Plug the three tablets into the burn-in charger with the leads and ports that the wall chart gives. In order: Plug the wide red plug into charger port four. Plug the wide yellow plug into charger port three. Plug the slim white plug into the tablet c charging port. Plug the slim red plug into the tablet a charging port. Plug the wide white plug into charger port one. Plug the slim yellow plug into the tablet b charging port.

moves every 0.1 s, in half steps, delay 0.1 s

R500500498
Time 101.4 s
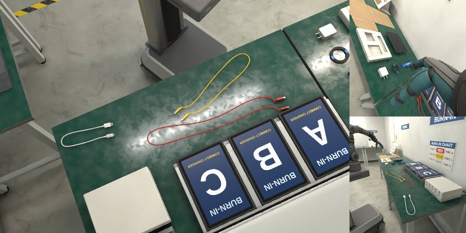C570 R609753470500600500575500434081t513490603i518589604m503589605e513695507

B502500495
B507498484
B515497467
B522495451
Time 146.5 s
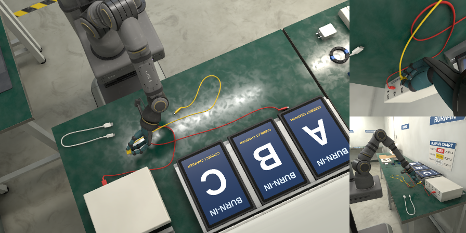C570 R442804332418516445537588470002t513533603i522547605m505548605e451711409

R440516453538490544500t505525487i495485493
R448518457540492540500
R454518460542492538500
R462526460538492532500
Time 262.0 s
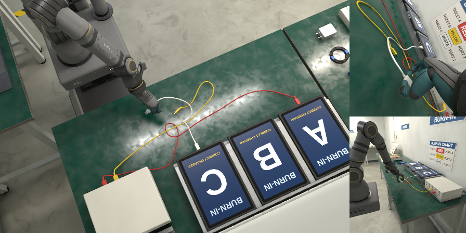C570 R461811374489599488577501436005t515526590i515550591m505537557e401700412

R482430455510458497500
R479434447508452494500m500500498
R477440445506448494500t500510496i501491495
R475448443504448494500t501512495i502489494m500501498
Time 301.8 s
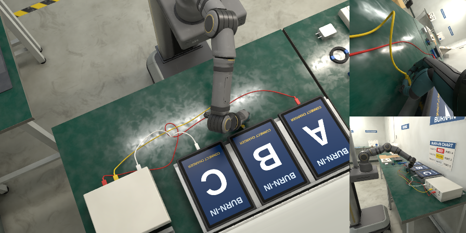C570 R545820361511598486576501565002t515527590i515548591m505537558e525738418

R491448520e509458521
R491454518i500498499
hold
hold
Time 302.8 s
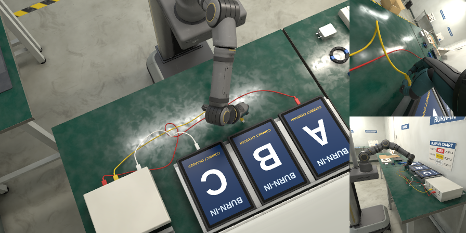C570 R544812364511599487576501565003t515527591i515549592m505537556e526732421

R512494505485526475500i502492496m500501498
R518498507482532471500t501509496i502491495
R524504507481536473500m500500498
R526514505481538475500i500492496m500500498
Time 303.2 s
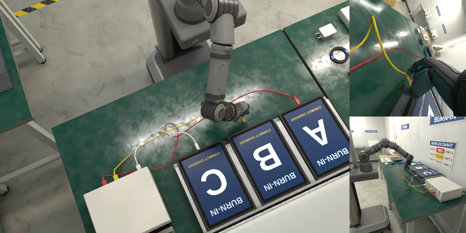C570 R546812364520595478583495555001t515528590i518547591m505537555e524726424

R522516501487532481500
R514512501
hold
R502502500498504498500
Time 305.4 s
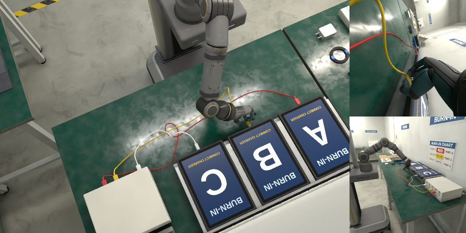C570 R551814360532589466590484541001t515528590i516547591m505537553e522727422

Rt502512495i502488493
Rt502514493i503487492
Rt501516492i503486491m500501500
Rt501517491i503485490
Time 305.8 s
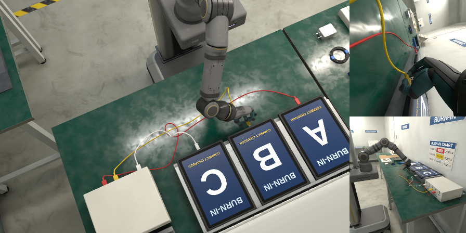C570 R551814359532588466590484541001t516529590i516547591m505537553e522727422

R500500496t502518490i504484489
R498500500
R496500504
R494498504
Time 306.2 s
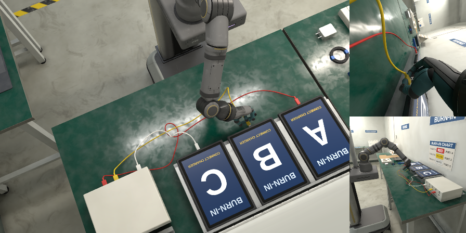C570 R551814359532588466590484541001t516529590i516547591m505538553e521727422

R492498502
R496498496t501514493i503487492m500500499
R501498490t500509496i502491495
Rt500507497i502492496
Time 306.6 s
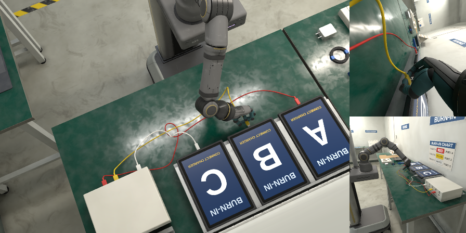C570 R550814359532588466590484541001t516529590i516547591m505538552e521727422

hold
Rt500509496i500491495
Rt500511495i500489494
Rt501513493i501488492
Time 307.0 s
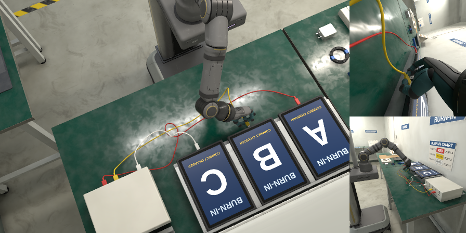C570 R551814359532589466590484541002t516528590i516547591m505538552e521727422

Rt501515492i503487491m500500501
Rt501518490i503485489
R502500492i504484490
R505500486
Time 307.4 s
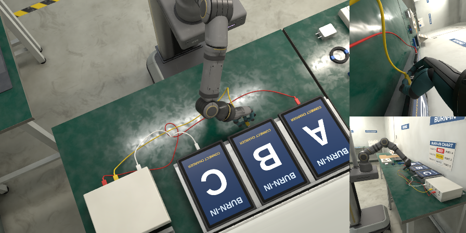C570 R551814359531588466590484541001t516529590i516547590m505538553e521727422

R505500484
R507498482
R507498484
hold
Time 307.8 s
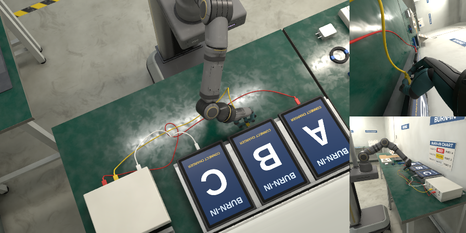C570 R551814358531589466590484541001t516529590i516546590m505538553e521728421

hold
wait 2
R505500484
R507500480
hold
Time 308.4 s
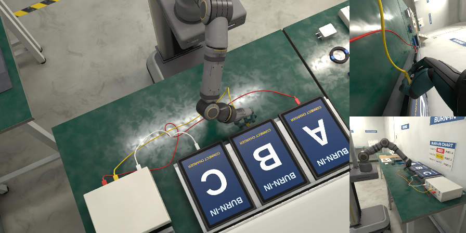C570 R551814357532588466590484541001t516529590i516547590m505538553e521729421

hold
hold
hold
R502498498
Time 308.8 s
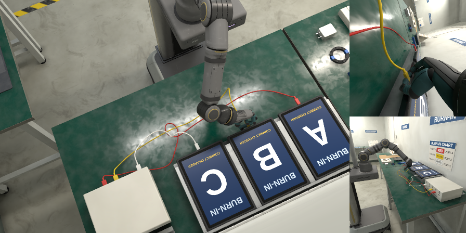C570 R552814356531588466590484541000t516530589i516547591m505538553e521730420

R500498502t501513494i503487492
Rt500505498i501495497
R500500502t500500499i500499500
Rt500499500i500501500
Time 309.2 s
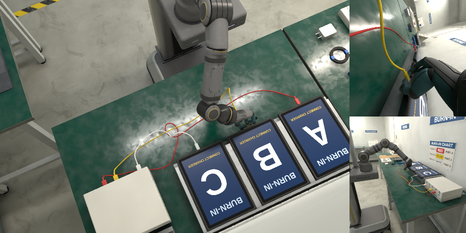C570 R552814356531588466590484541002t516529590i515548592m505538553e521729421

Rt500499499i500501499
Rt500498500i500502499
Rt500495501i499506499m500500501
Rt499494502i499507500m500499504
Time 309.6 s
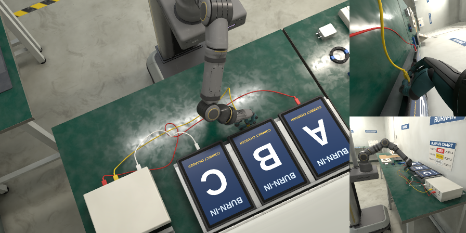C570 R552814356531588466590484541005t515526590i515550591m505538553e521729421

Rt499496500i499505500m500500505
Rt500501500m500500505
R498498502500500502500t500502499m500500505
R495496510501498510500t500502500m500499504
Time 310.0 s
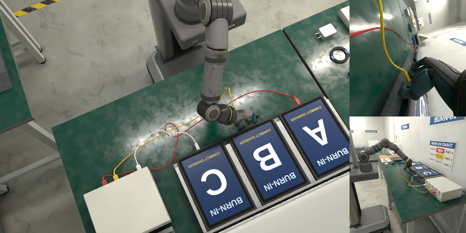C570 R552814356531588466590484541012t515522591i514556591m505538558e521729421

R491496518505496520500m500499503
R489496525506494530500e531480524
R487496527506492534500m500500501e535480526
R491496522505494526500
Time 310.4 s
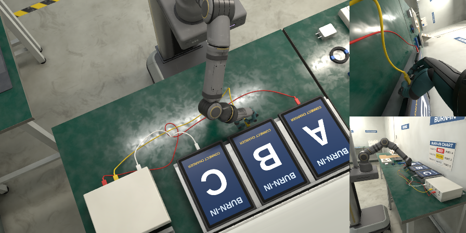C570 R551814359523592468590492542010t515523591i514556591m505537562e524726423

R493498514
hold
hold
R498498500500500502500
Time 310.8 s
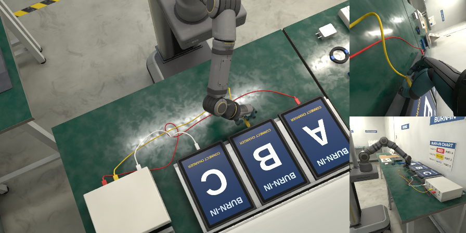C570 R549814361516594470590499544010t515524591i514556591m505537562e526725425

hold
R498500500
hold
R500502502t500502500i500498501
R500502502t500504500i501496501
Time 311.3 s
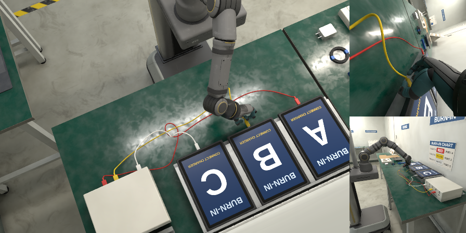C570 R549814361515594470590500544010t515524591i514556591m505537562e526725425

Ri501495500
Rt500503500i501495500
Rt500502500i500495500
Ri500495500
